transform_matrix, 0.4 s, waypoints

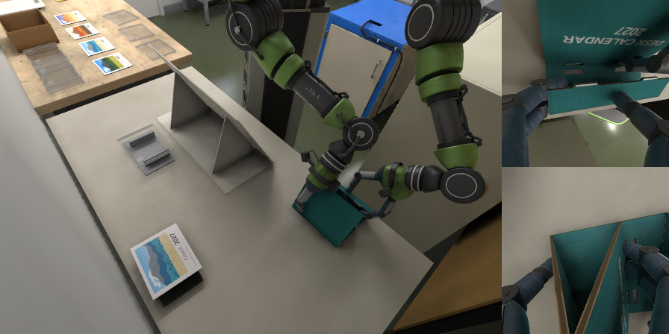R 427 -23 32, 1 -2 -100, -41 91 -2, 71, tips 0 -38 146, 12 49 146, -12 51 146. L 456 100 48, -11 -42 -90, -89 -36 28, 53, tips 0 40 144, 12 -28 145, -12 -32 146. Base. Camera 771 -284 654, -61 14 -78, 17 98 5
right matrix: -0.912 -0.411 0.011 0.427 -0.411 0.911 -0.022 -0.023 -0.001 -0.025 -1.000 0.032; gripper: 0.071; thumb: 0.000 -0.038 0.146; index: 0.012 0.049 0.146; middle: -0.012 0.051 0.146
left matrix: 0.446 -0.888 -0.115 0.456 -0.832 -0.364 -0.419 0.100 0.330 0.282 -0.901 0.048; gripper: 0.053; thumb: 0.000 0.040 0.144; index: 0.012 -0.028 0.145; middle: -0.012 -0.032 0.146
base: 0.000 0.000 0.000

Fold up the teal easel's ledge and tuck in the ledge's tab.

right matrix: -0.916 -0.402 0.007 0.424 -0.402 0.915 -0.020 -0.026 0.001 -0.021 -1.000 0.022; gripper: 0.056; thumb: 0.000 -0.030 0.146; index: 0.012 0.046 0.147; middle: -0.012 0.046 0.147
left matrix: 0.471 -0.878 -0.083 0.460 -0.821 -0.403 -0.404 0.101 0.322 0.258 -0.911 0.044; gripper: 0.037; thumb: 0.000 0.035 0.145; index: 0.012 -0.032 0.146; middle: -0.012 -0.031 0.145
